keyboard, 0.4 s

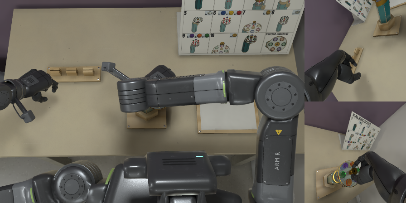R 19 861 319, 0 100 0, 65 0 76, 9, tips 11 30 125, 20 62 126, 7 45 70, -10 41 62, -22 41 56. L -329 963 333, -1 100 0, -65 -1 -76, 13, tips 15 -27 125, 15 -67 125, 7 -44 74, -10 -40 66, -21 -39 60. Base. Camera 1091, 1 95 31, 100 -1 0

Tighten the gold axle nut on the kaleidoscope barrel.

R> z4 thumb -1 -14 3 index -3 14 3 L> x1
